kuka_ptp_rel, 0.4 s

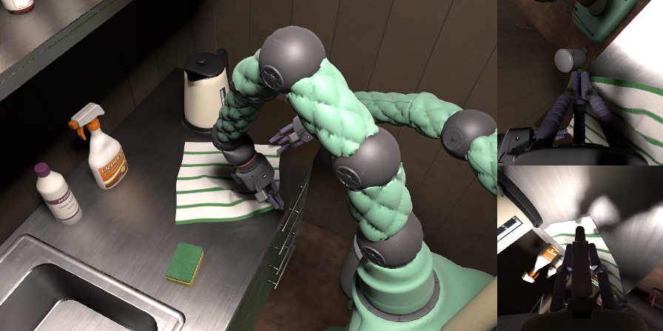R joints -52 86 3 50 39 38 6, 372 533 951, -21 65 -73, 23 -70 -68, 30. L joints 74 7 15 116 8 55 -14, 154 445 979, 5 -54 -84, -90 34 -27, 4. Torso joints 291. Camera -424 252 1857, 58 28 -77, 44 -90 0

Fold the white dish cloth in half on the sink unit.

R: PTP_REL {A1 -0.25, A2 3.93, A3 -1.15, A4 -3.98, A5 -1.46, A6 1.78, A7 0.97}
R: GRIP(23.2)
L: GRIP(1.0)
